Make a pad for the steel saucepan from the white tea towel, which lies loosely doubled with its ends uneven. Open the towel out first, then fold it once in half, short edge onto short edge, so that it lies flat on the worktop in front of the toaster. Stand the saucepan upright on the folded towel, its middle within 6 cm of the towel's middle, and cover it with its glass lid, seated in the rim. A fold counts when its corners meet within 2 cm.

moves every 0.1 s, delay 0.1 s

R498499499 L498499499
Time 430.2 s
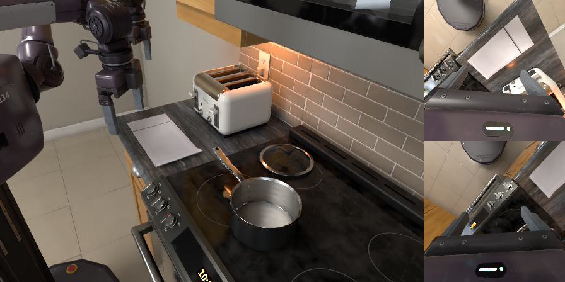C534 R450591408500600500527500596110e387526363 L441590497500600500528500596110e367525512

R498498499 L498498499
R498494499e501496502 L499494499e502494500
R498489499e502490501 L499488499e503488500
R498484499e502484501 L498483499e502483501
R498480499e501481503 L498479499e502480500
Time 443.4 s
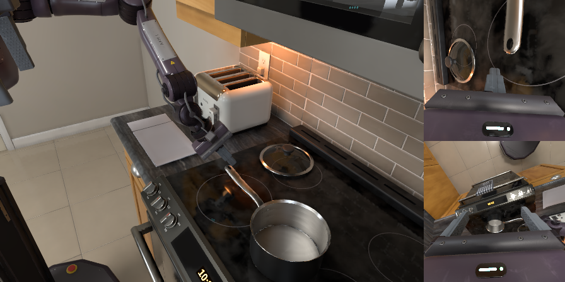C534 R434542348514599504476500597110e354474315 L519646437561579496424557470000e444542490

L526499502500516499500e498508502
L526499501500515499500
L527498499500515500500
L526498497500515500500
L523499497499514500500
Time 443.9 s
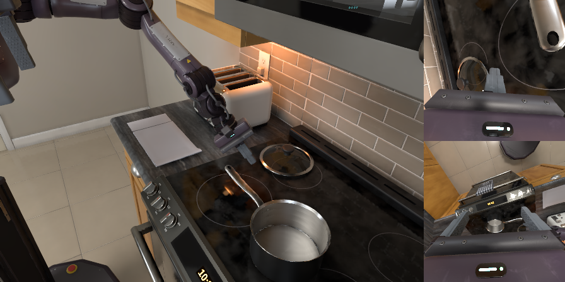C534 R435542348514599503476500597110e354474315 L534646438557579479418557494000e444545487

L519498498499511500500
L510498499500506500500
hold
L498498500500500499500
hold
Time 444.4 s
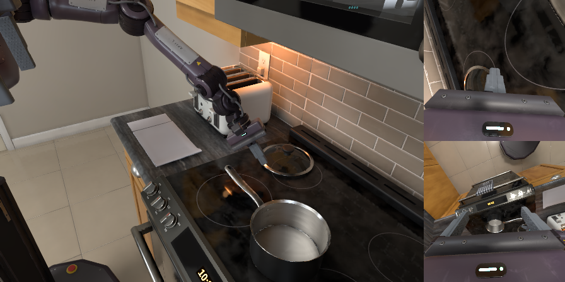C534 R435542348514599503476500597110e354475315 L540646437555579472418557503000e445547483

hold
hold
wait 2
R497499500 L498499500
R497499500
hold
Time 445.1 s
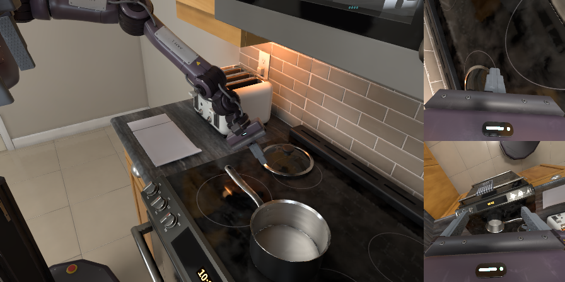C534 R434542348514599503476500597110e354475315 L540646437555579472418558502000e445547483

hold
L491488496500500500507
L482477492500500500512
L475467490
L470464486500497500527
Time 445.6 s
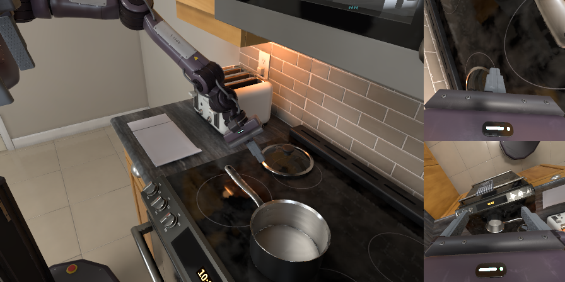C534 R435542348514599504476500597110e354475314 L535639435555579472418558502000e444539490

L467468481500488500500
L465477477500480501523
L468488477500474501500
L472496477500472500513
L475504478501475500500
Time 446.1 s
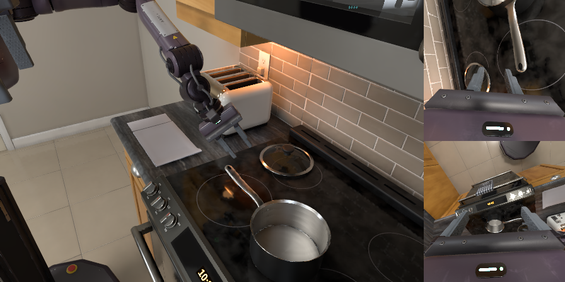C534 R434541348514599503476500597110e354474315 L518627424561579490422557476049e445534487

L477508479501479500506
L482513481500487500500
L487514485500494500500
L493508493
L497502498
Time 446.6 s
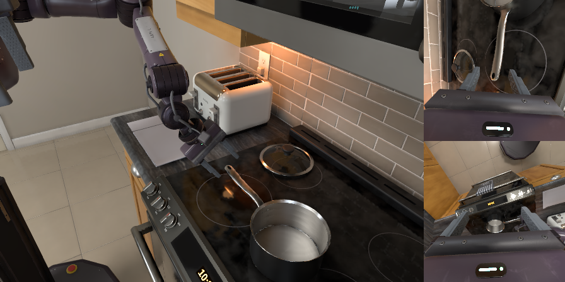C534 R434542347514599504476500597110e354475315 L509632414561579507430557457060e447541473

hold
hold
hold
hold
L499499501
L500499502
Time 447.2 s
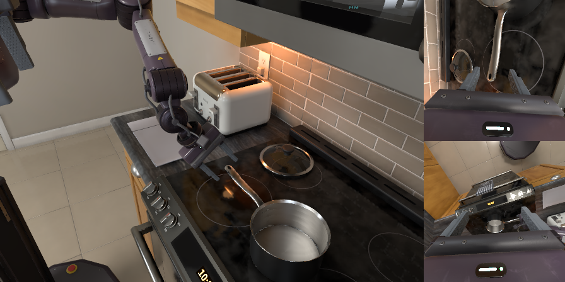C534 R434542347514599504476500597110e354475315 L509633414561579507430557457060e447541473

hold
hold
hold
L505508501500500500496
L511516502
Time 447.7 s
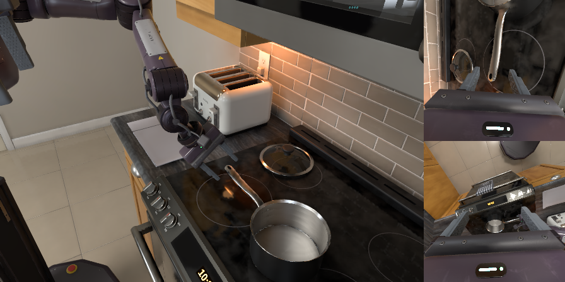C534 R434542348514599504476500597110e354475315 L511634414561579507431557457060e447542473

L514521502500500500495
L516521502
L514519502
L511514502500501499495
L505507502
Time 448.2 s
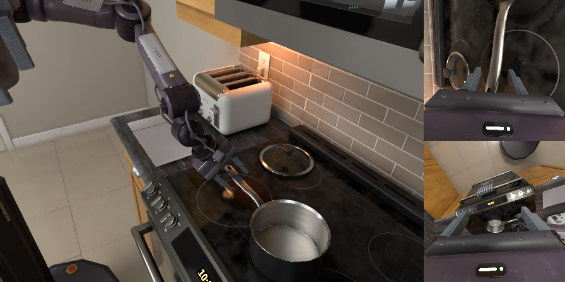C534 R434542347514599504476500597110e354475315 L519645415561579507430558457050e446548467

hold
L498499501
L498499501499500500495
hold
L499499500500500500495
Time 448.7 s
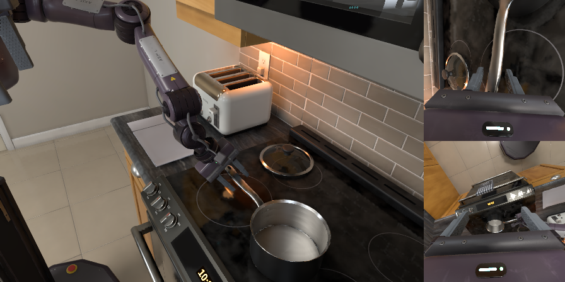C534 R434542347514599504476500597110e354475314 L519646415561579506430557457045e446548467

hold
L499499500500500500495
L498499501
L498499501500500500495
hold
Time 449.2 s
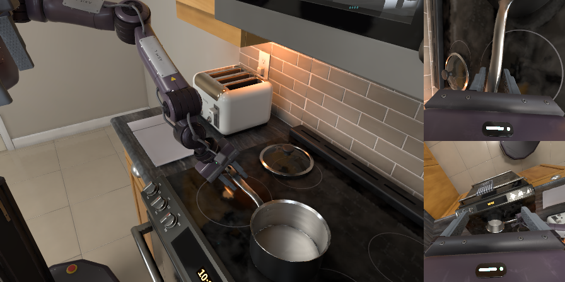C534 R434542347514599504476500597110e354475315 L519646415561579507430558457030e446548467

L499499501500500500495
hold
L499499500500500500495
hold
hold
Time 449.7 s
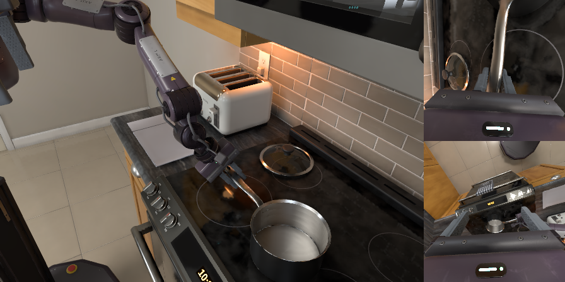C534 R434542347514599504476500597110e354475315 L519646415561579507430558458024e446548467

hold
L500500502499500500495
L506500510499505500500
L513499520500510500500
L518498527500513500500
L519499529499514500500
